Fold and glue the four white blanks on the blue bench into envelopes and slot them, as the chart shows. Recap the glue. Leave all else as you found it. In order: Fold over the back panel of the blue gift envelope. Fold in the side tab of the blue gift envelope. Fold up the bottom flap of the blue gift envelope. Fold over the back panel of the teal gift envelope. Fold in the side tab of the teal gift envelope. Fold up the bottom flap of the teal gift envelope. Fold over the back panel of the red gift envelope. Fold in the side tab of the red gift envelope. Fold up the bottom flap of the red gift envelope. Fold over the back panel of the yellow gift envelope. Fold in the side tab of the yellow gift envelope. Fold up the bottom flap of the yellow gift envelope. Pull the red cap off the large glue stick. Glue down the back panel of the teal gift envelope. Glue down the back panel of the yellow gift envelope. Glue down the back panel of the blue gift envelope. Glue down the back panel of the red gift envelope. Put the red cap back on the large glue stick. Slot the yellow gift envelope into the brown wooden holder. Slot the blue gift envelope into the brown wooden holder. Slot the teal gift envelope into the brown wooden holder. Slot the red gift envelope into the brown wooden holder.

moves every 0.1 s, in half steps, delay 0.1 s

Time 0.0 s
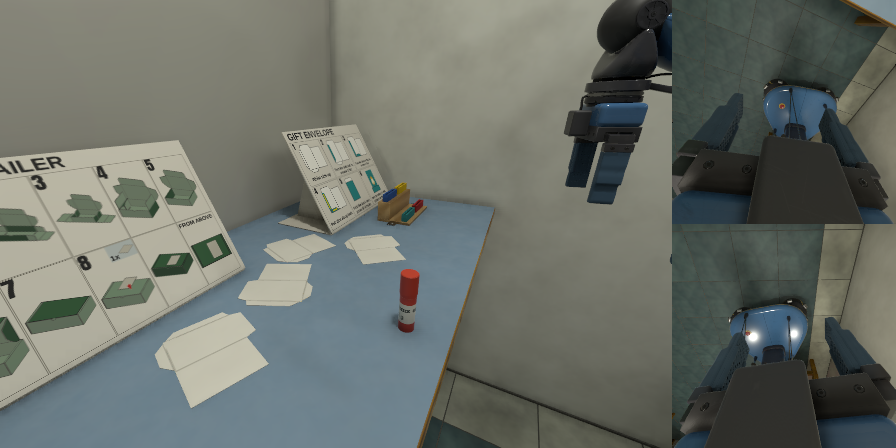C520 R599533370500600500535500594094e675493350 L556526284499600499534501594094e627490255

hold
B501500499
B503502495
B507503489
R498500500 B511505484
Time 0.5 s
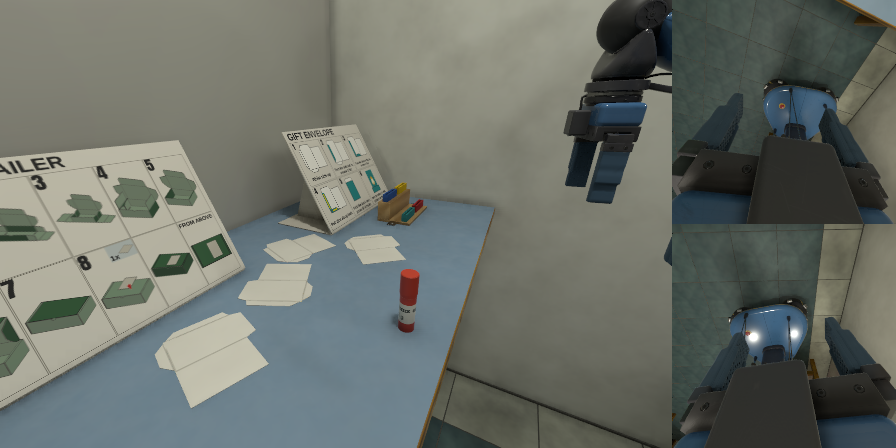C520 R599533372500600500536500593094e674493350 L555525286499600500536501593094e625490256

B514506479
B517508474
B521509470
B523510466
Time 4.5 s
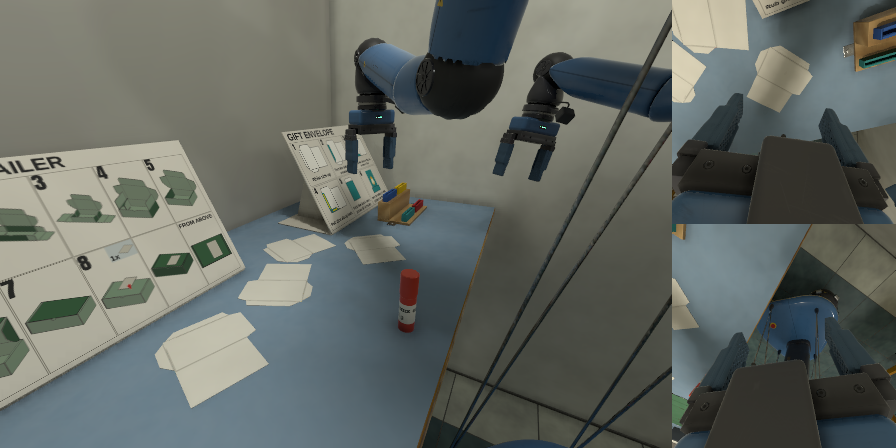C520 R607542432479598496596522517092e647495362 L520536430499600499582501557092e538491355

R447548413494514540460 L497558483500444500500
R447548415494514540460 L495558485502444500500
R450544421495512538460 L495558485502444500500
R471526450497508524460 L495558485500444500500
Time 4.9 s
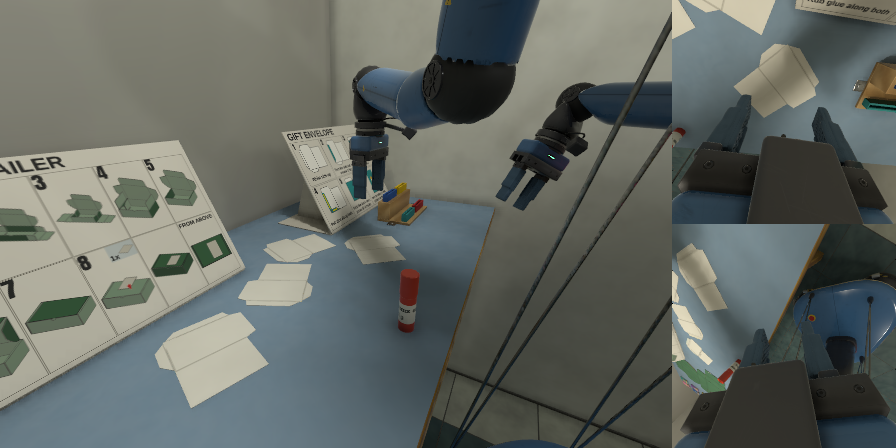C520 R594554412449586496586551506027e656493341 L518551426500600499546501589076e539493349

R492510480 L495558485500444500500
R498502498 L495560485500444500500
L493560484500444500500
L493558484500444500500
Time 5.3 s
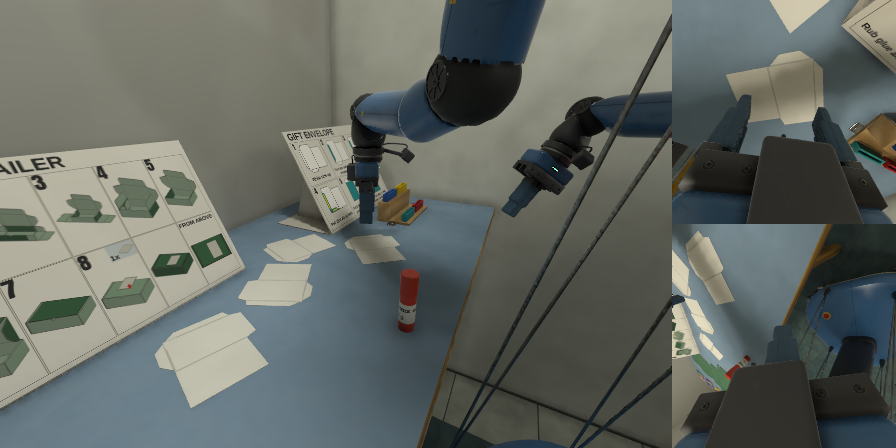C520 R593555410446584496584555504000e657492339 L517564422500600499505501600076e539493347

L492552486502448500500
L496530491502468502500
hold
hold
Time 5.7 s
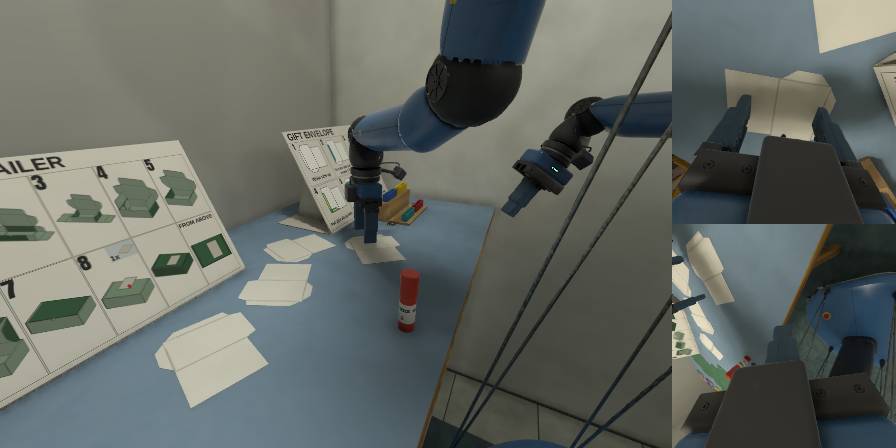C520 R593555410446584496584555504000e657492339 L516571420500600499480501598076e539493346

L500500502500500500500
hold
hold
L500516498506502501500
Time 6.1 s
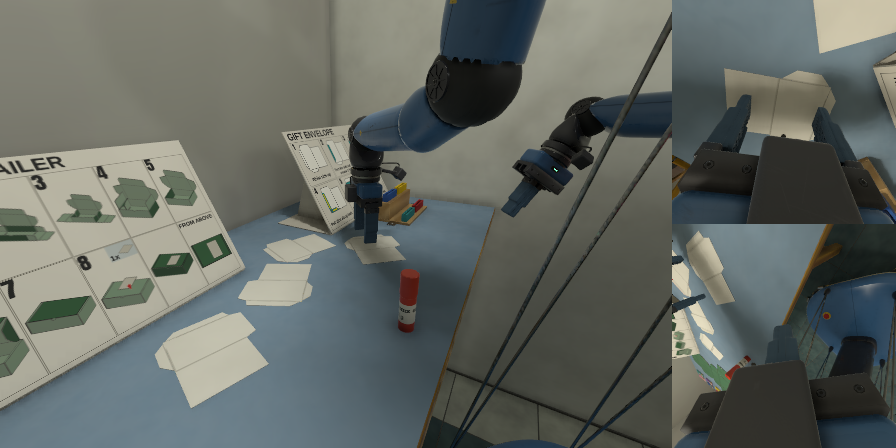C520 R593555410445584496584555504000e657492339 L516572421500600499480501598076e539493346

L501532496510502502500
L501532494
L501524496502500500500
L500518500
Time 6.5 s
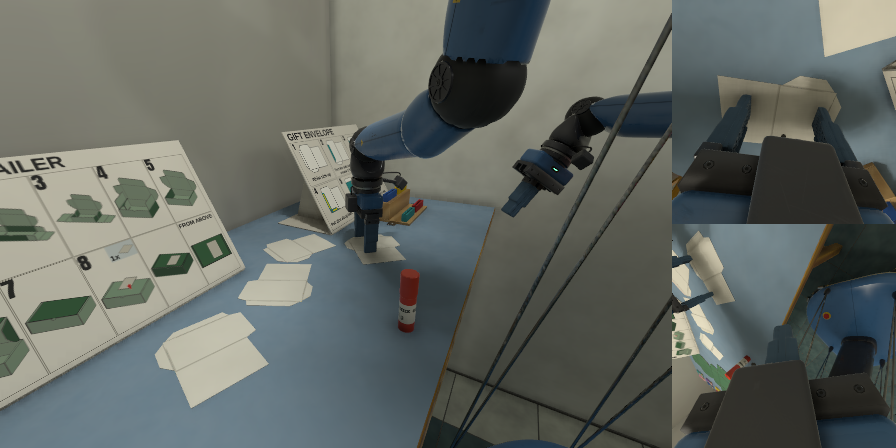C520 R593555410445584496584555504000e657492339 L516578420499600504480496598076e540493345

L500516498
L506510481
L511506463
L513506452
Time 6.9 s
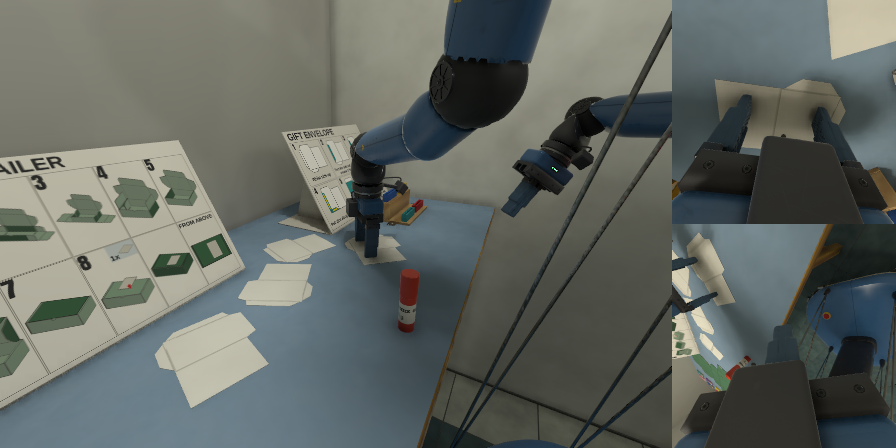C520 R593555410445584496584555504000e657492339 L517579417499600504480496598076e541494342

L512506449
L511506451
L513506454
L513506456
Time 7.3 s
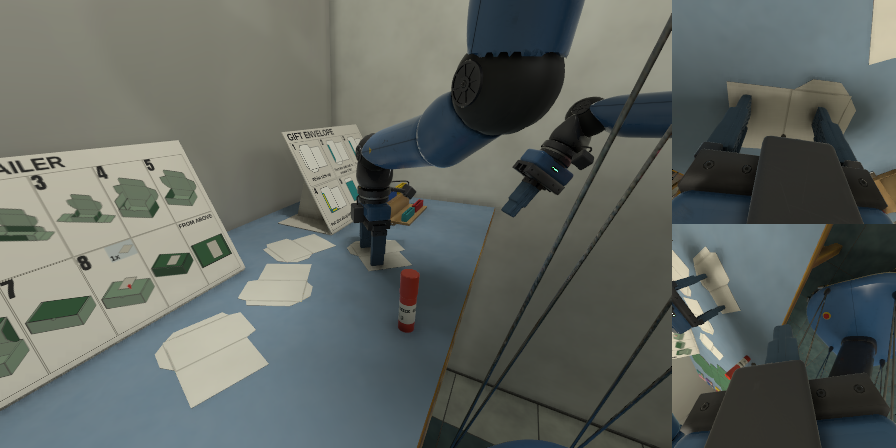C520 R593555410445584496584555504000e657492339 L519579407499600503480496598076e544495333

L512506458
L513508454
L513508452
L514506450
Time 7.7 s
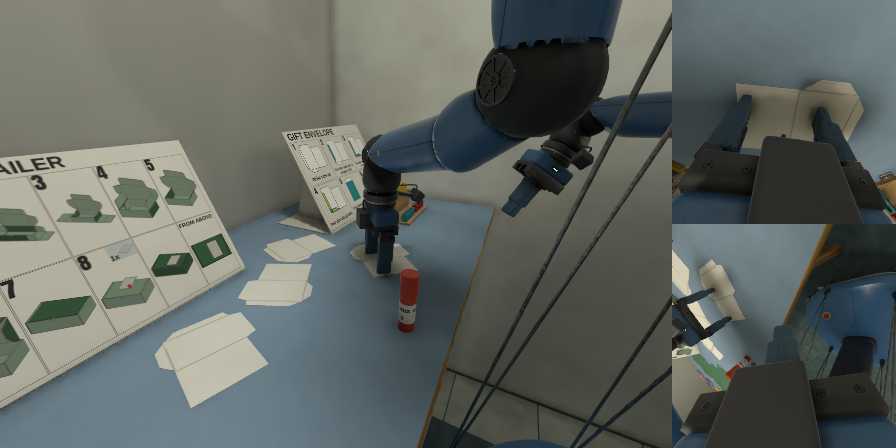C520 R593555410445584496584555504000e657492339 L522579398499600503481496598075e546495324

L513504454
L508498469
L505488487
L514476492500500500500
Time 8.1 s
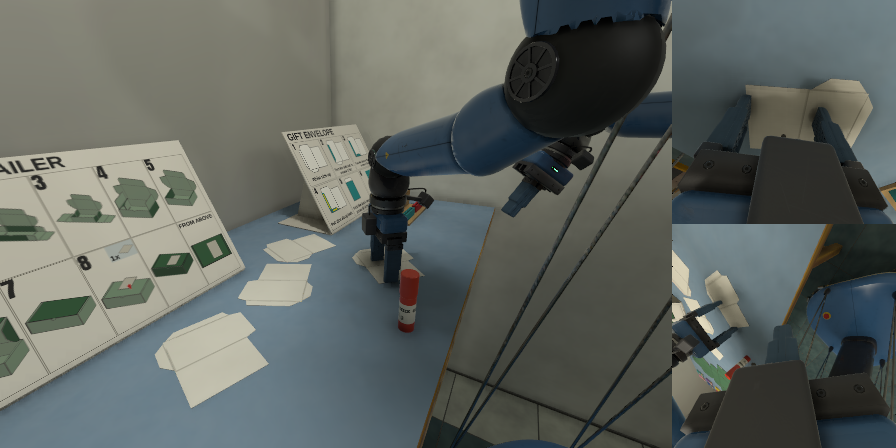C520 R593555410445584496584555504000e657493339 L524578392499600504480496598076e548494318

L527472485496500499500
L535472478494500499500
L535474478494500499500
L521484486
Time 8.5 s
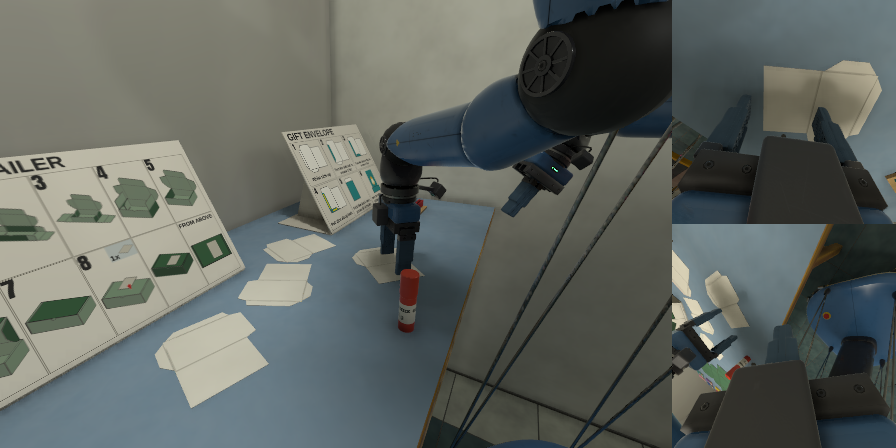C520 R593555410445584496584555504000e657492339 L530572388499600500480500598076e548493312

L507494495498500498500
L500500498
hold
L500502502500500498500
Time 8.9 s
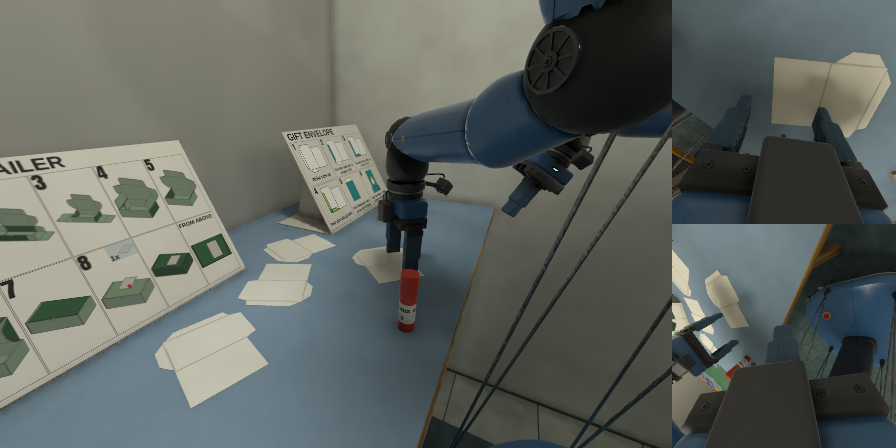C520 R593555410446584496584555504000e657492339 L531572387500600499480501598076e549493312

L499504508504496491500
L498508512508494481500
L497508514511494476500
L497508516511494476500
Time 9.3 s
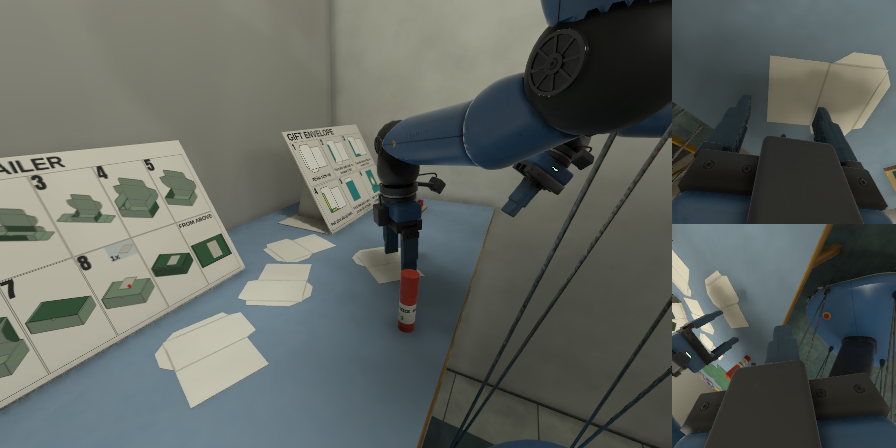C520 R593555410445584496584555504000e657492339 L531573389510599503478499597076e550493313

L495508515511492476500
L496510511508494477500
L499516506505496487500
L500522502
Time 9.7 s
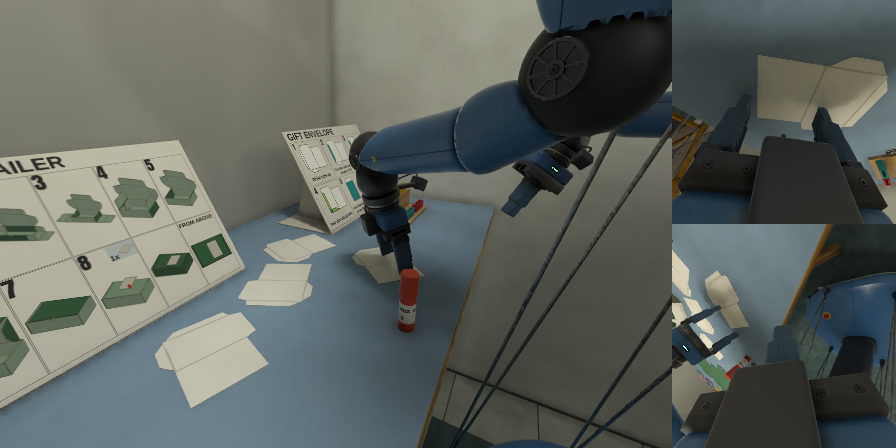C520 R593555410446584496584555504000e657492339 L530575392527596511472497596076e551494318

L500520498
L500514500
L499508504
L497504507
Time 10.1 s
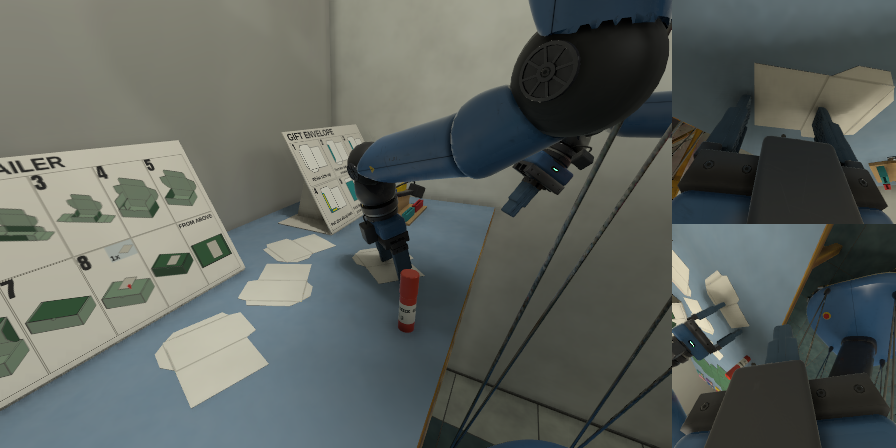C520 R593555409445584496584555504000e657492339 L530579392527596511472497596077e550494320

L495504513
L493506515
L495520513500500500500
L499534504496500499500
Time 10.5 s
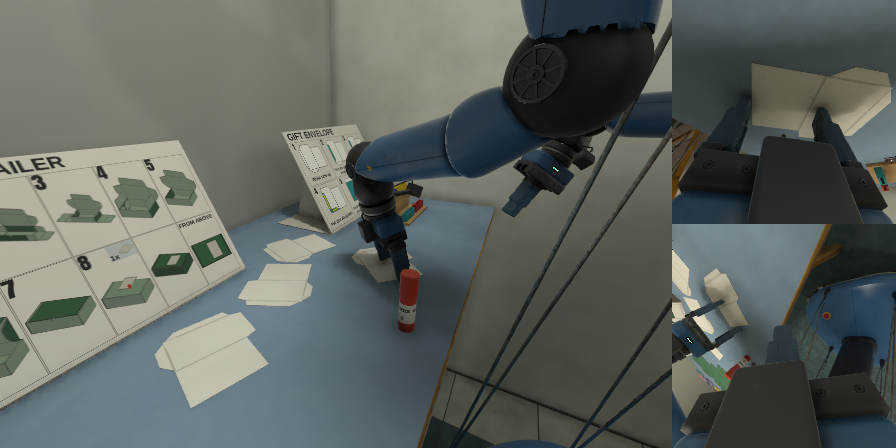C520 R593555409445584496584555504000e657492339 L529579394528596509472499596076e548494323

L500536498
hold
hold
hold
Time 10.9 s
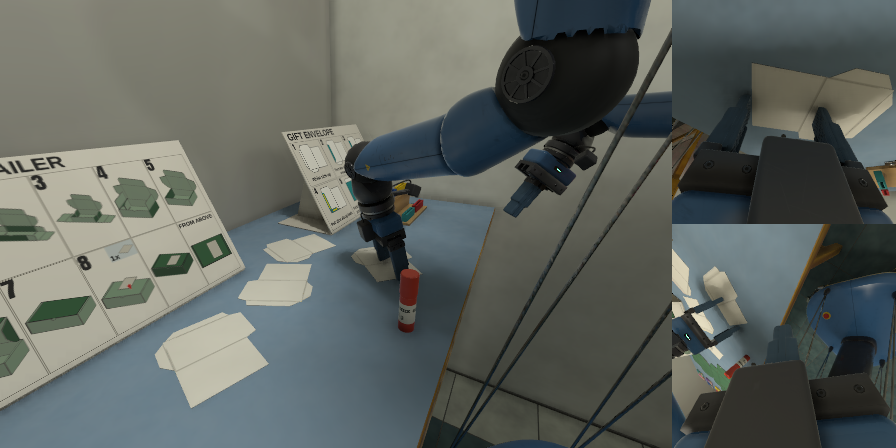C520 R593555409445584497583555504000e657492339 L529579394528596508472500596077e548494324

L502536498502500498495
hold
hold
L500536498502500500505
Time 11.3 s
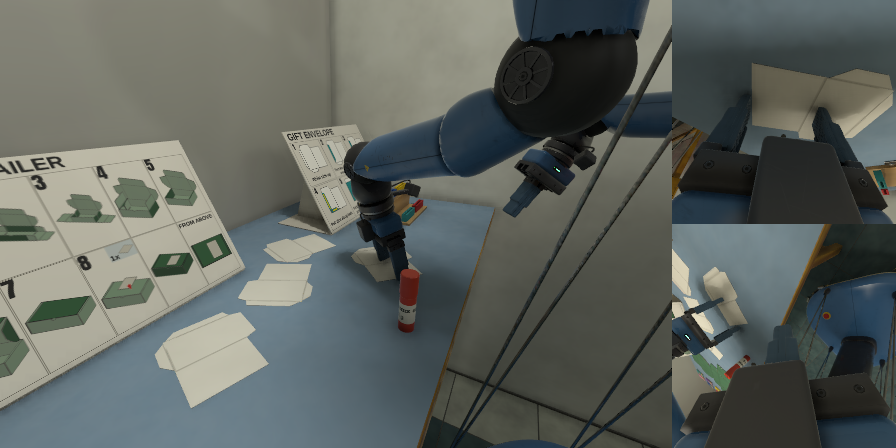C520 R593555409445584497583555505000e657492339 L529579394528596508472500596076e548494324

hold
hold
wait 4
L502534498498500500500
L502534500494500497500
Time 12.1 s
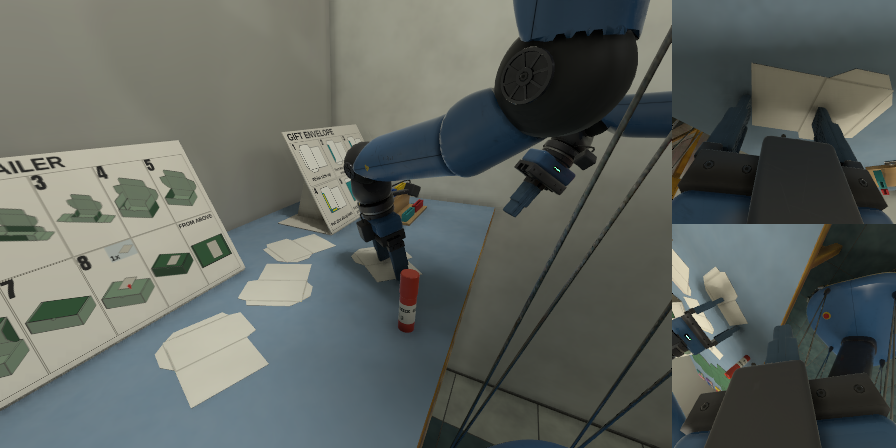C520 R593555409445584497583555504000e657492339 L529579394528596508472500596076e548495324

L502532500493500497500
L502532500491500496500
hold
L502530500489500496500
L502530502485500495500
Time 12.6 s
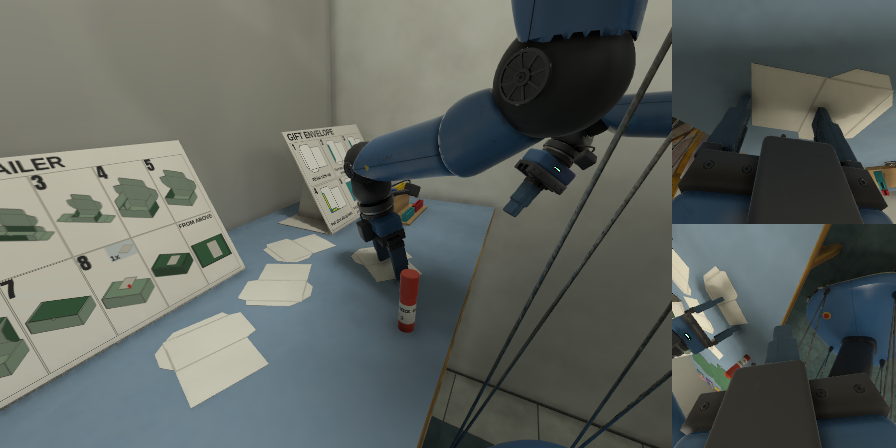C520 R593555409445584497583555505000e657492339 L529579394528596508472501596076e547495324

L502528502483500493500
L500528502483500493500
L500528502481500492500
L500526502477500494500
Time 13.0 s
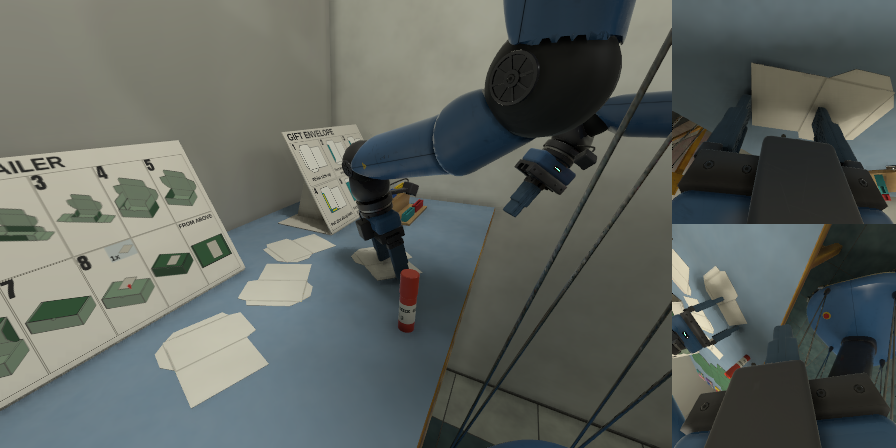C520 R593555409445584497583555505000e657492339 L529579394529595503472505596076e546495327

L499526504473500493500
L499524504471500490500
L499524504471500490500
hold
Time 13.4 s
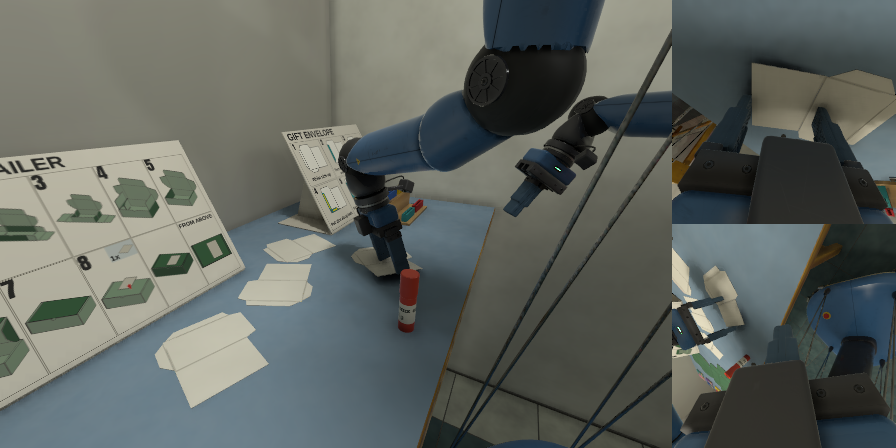C520 R593555409445584497583555505000e657492339 L529577395533594492472517594075e543495333

L500530502487500495500
hold
L500532500
L500532500493500497507
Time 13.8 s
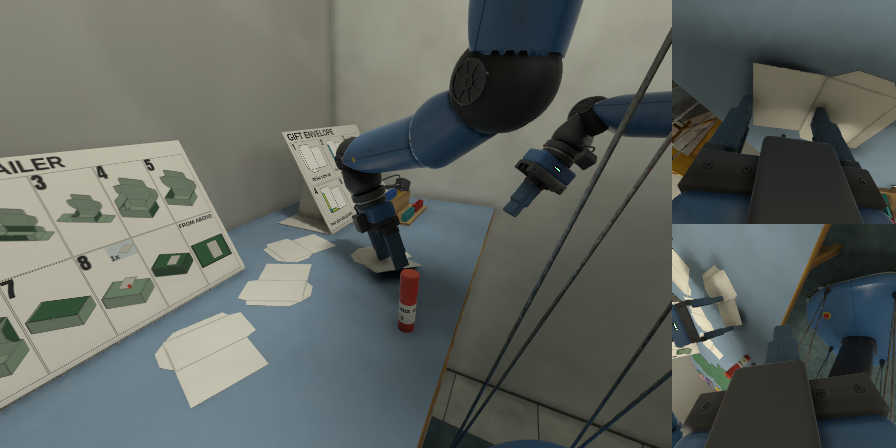C520 R593555409445584497583555505000e657492339 L529577395534593487473523593072e541495336

hold
hold
hold
hold
hold
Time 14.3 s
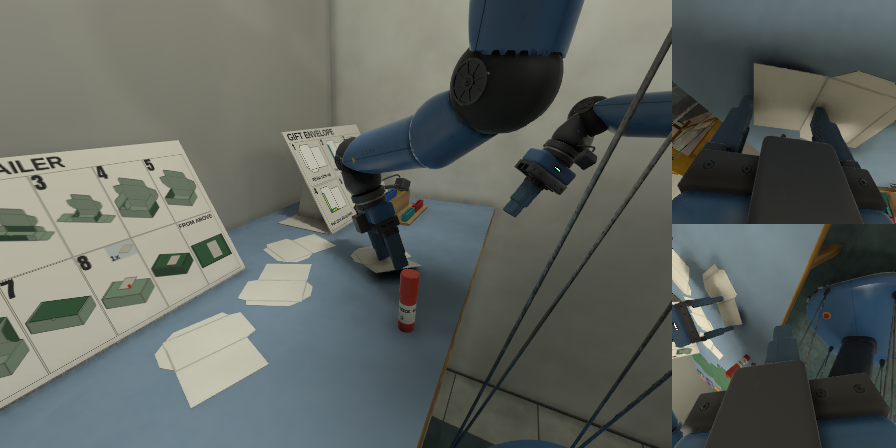C520 R593555409445584497583555505000e657492339 L529577395534593488473523594071e541495336

hold
L502528500479500494500
L500524502465500489500
L502520498460500486500
L502520500459500488500
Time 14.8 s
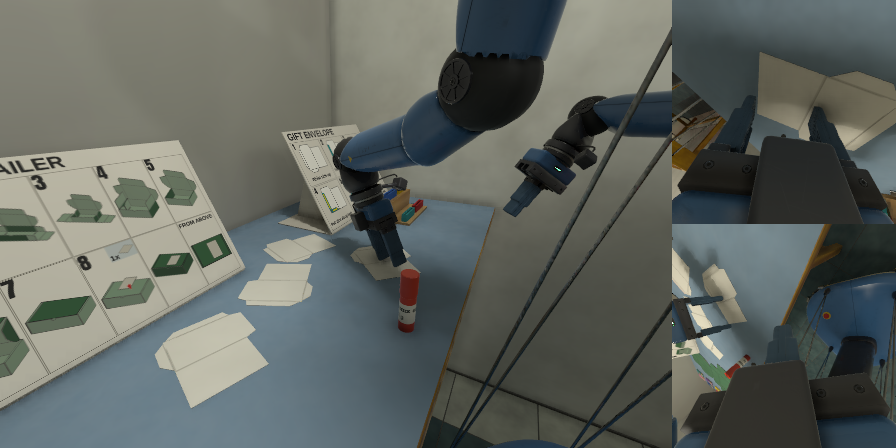C520 R593555409445584497583555505000e657492339 L529576396537591479473531591066e539494342

L502520500461500489500
L502520500463500489500
L503522496475500491500
L503524494
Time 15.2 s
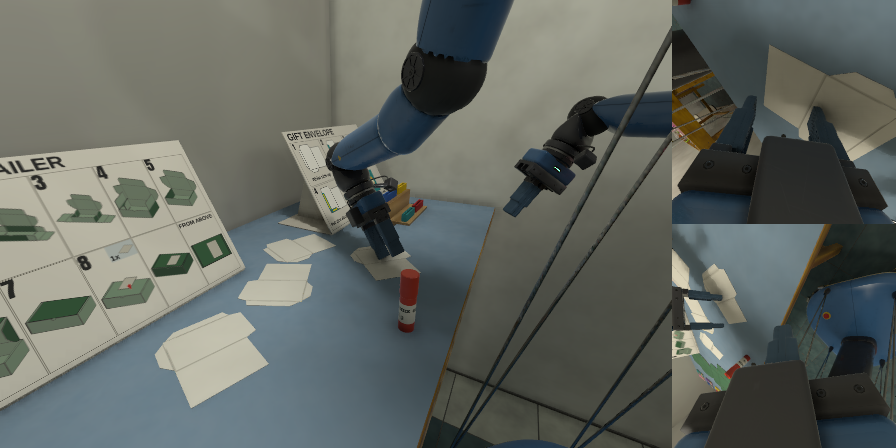C520 R593555409445584497584555505000e657492339 L528574398543579457477556580064e531489360

L503518493
L503510493
L503500494
L503494494
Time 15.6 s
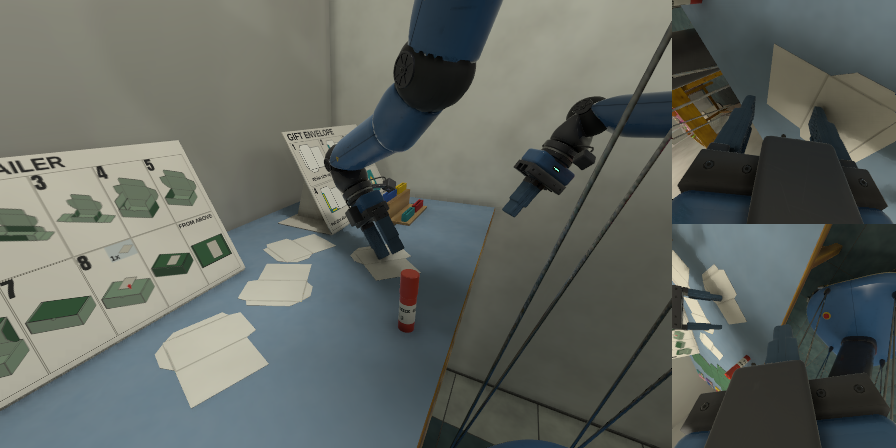C520 R593555409445584496584555504000e657493339 L528573397544578456477557579068e532490359

L503494494
L503496496
hold
hold
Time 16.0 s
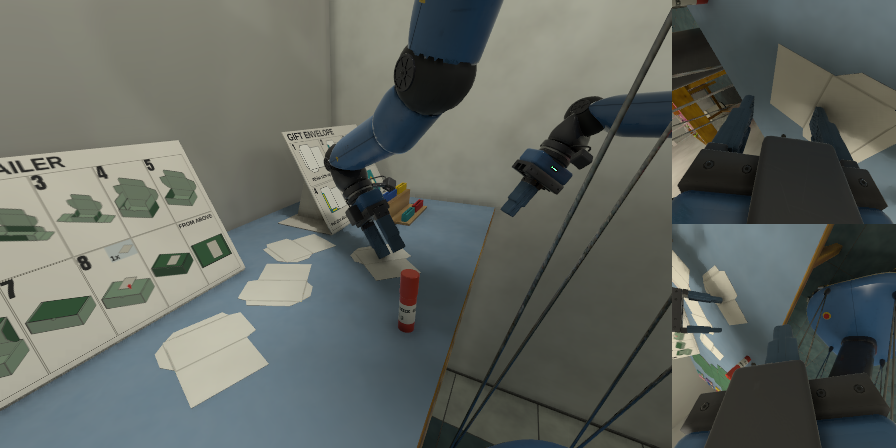C520 R593555410446584496584555504000e657493339 L529572397544577455477558578069e532490358

L500498498500500500507
L501500496504500501500
L502508490521500506500
L505514485540500514500
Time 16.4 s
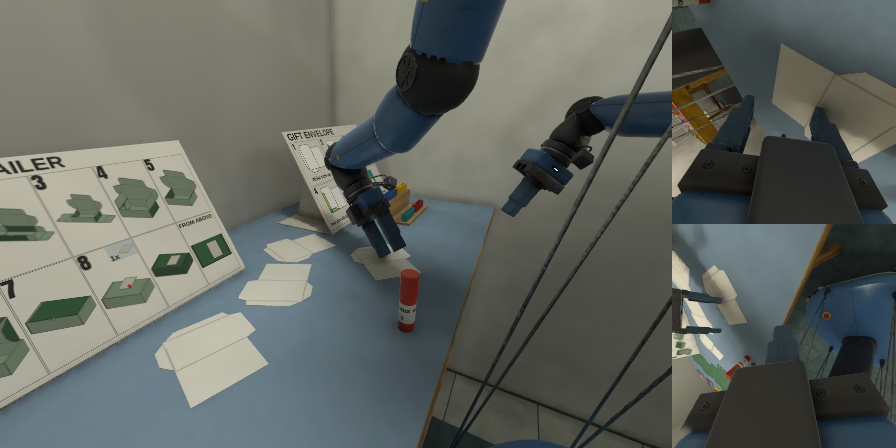C520 R593555410446584496584555504000e657492339 L529572396544579458477555580069e534491352

L508514481552500516500
L508514481555502521500
L505522483544504545500
L504524489534506570500
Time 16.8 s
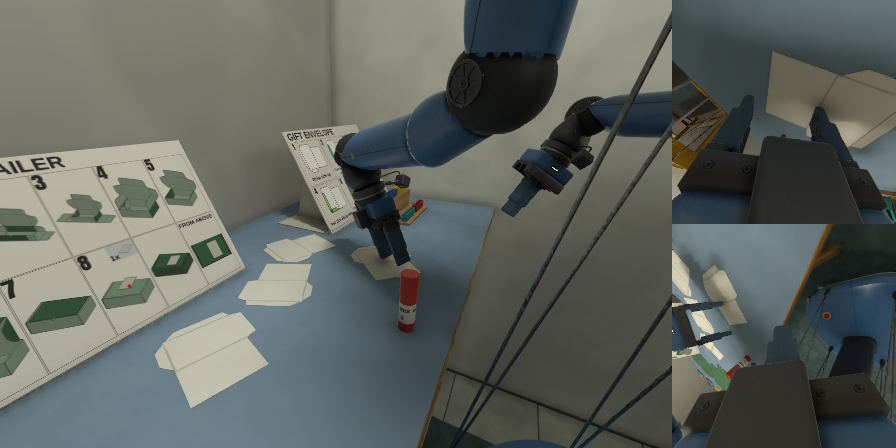C520 R593555409445584496584555504000e657492339 L530575393529595490472518594076e546495326

L503514496522504553500
L500504500510502520500
hold
hold
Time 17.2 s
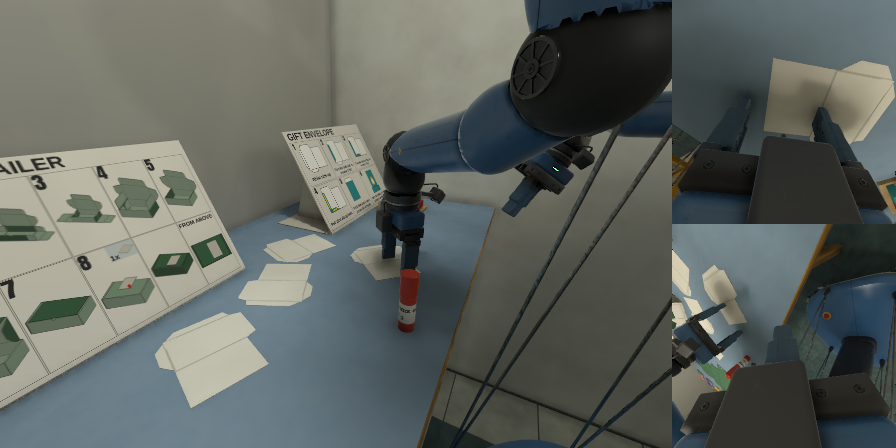C520 R593555409445584496584555504000e657492339 L530577391499600503472497596076e548493315

hold
L502502500
L502500502501500496500
L499496506505500487500
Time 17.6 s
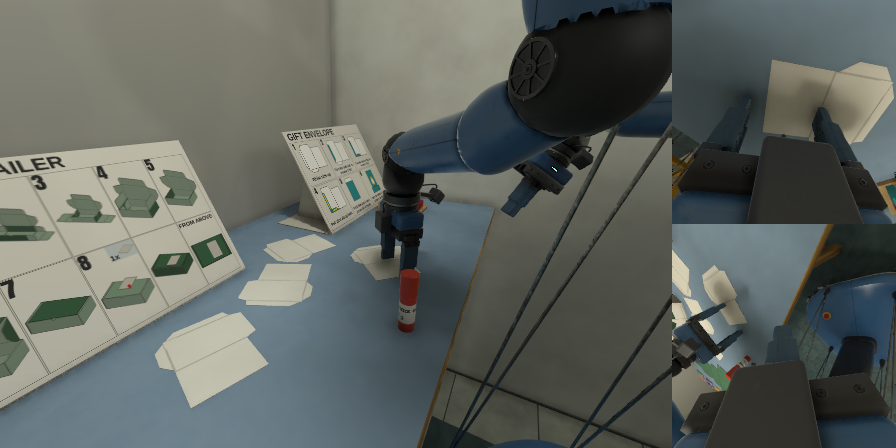C520 R593555410446584496584555504000e657492339 L530578392499600503472497596076e548493315

L497494507508502479500
L496492509508502477500
L496492509507502475500
L496492509507502475500
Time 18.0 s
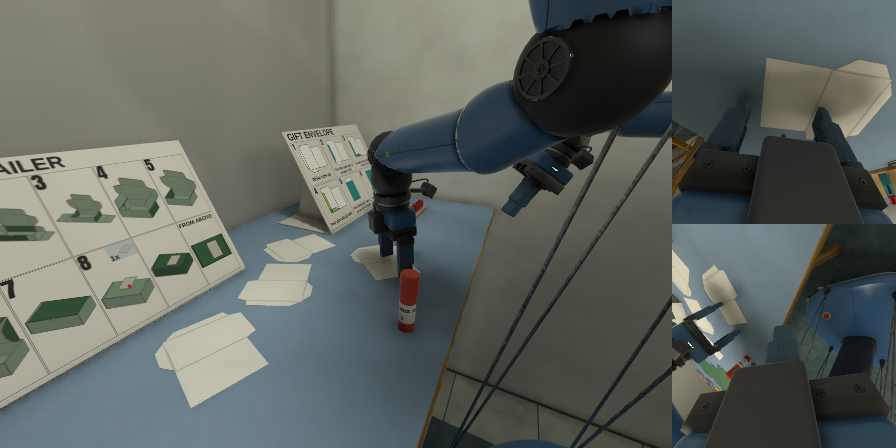C520 R593555410445584496584555504000e657492339 L530576393513599508472496596076e549494317

L497494507506502479500
L499504504
L502514500
L502516498
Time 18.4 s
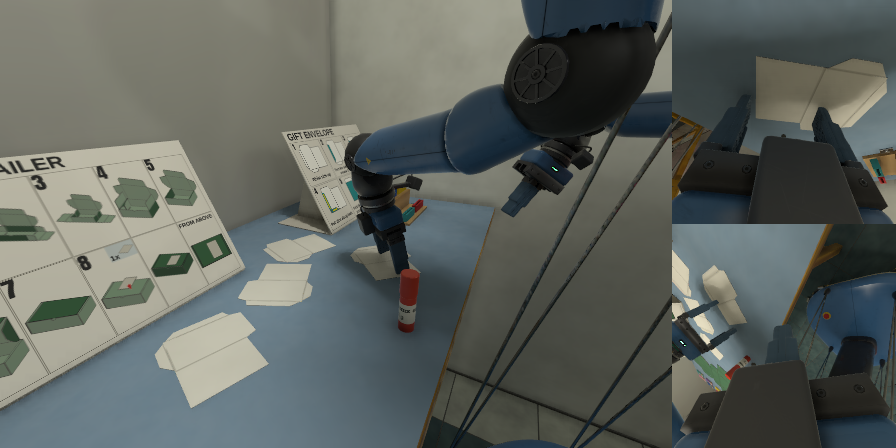C520 R593555410445584496584555504000e657492339 L529576395527596511473496596076e549494321

L500512502500500500500
L499508508
L496502511
L496500511
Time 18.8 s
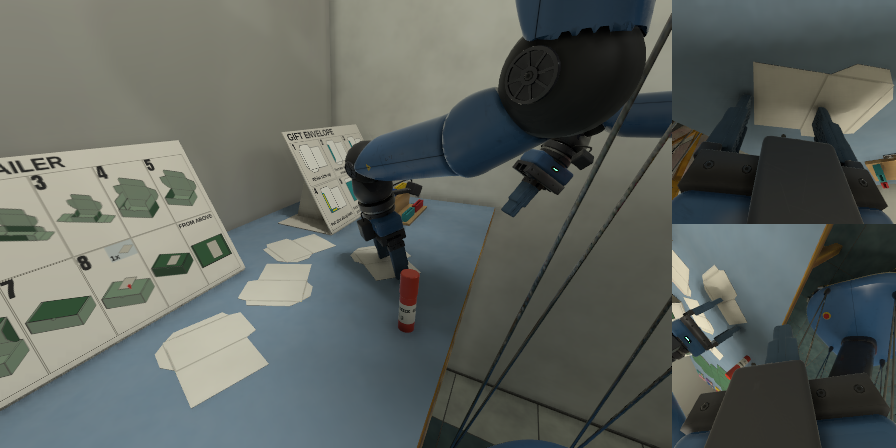C520 R593555410445584496584555504000e657492339 L529579396527596511473496596077e548494323

L499506508498500500500
L500520502494500499500
L500530498492500499500
hold
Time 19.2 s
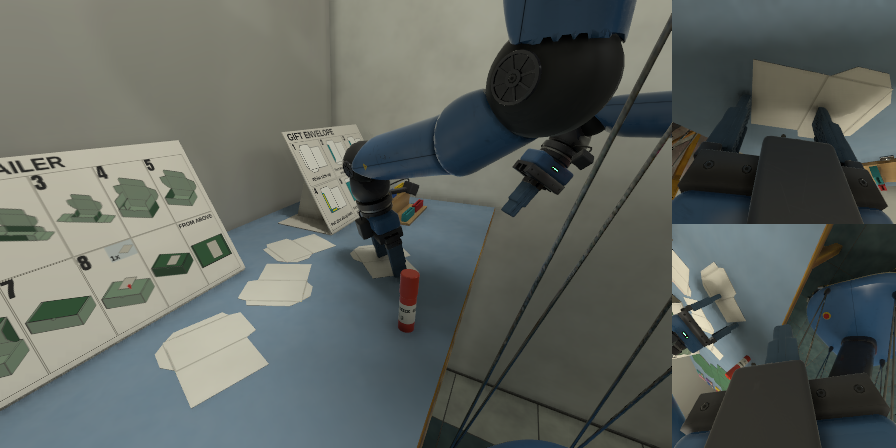C520 R593555409445584496584555504000e657492339 L529579397528596508473500596076e546494327

L503528496
hold
hold
L503528496500500498500
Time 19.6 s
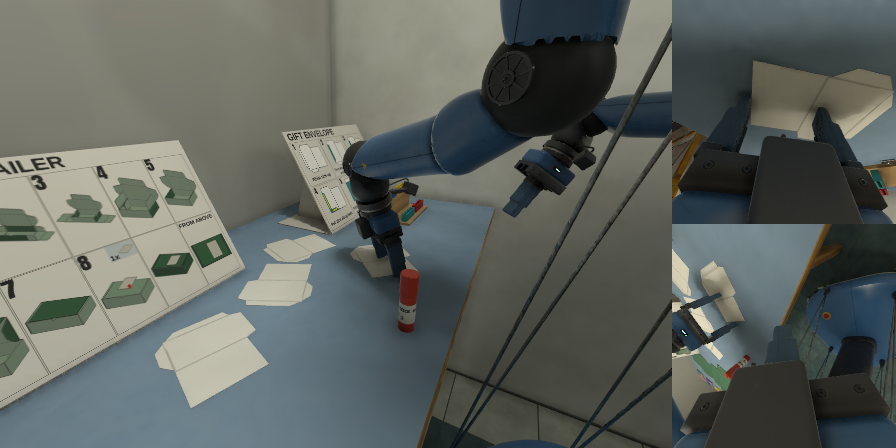C520 R593555409445584496584555504000e657492339 L529579397528596508473500596076e546495326

L503528496500500498497
hold
hold
hold
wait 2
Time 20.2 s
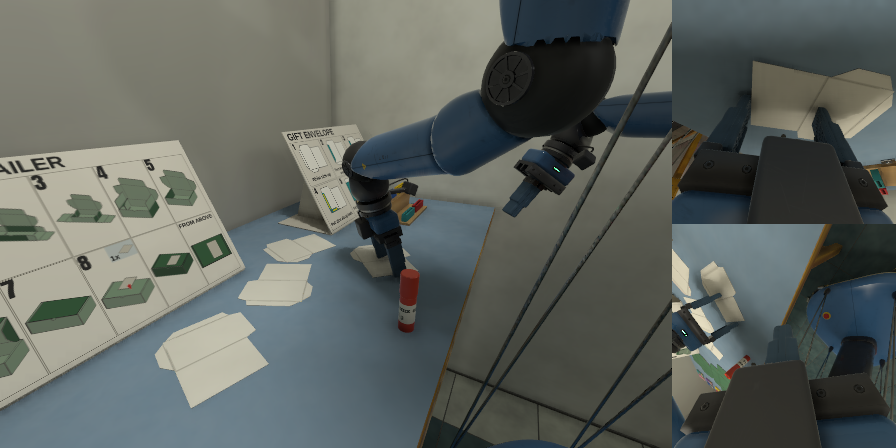C520 R593555409445584497584555504000e657492339 L529579397528596508473500596076e546495327

L503526496494500497500
L503526496491500496500
L503524496491500496500
L503524496489500496500
L503524496489500496500
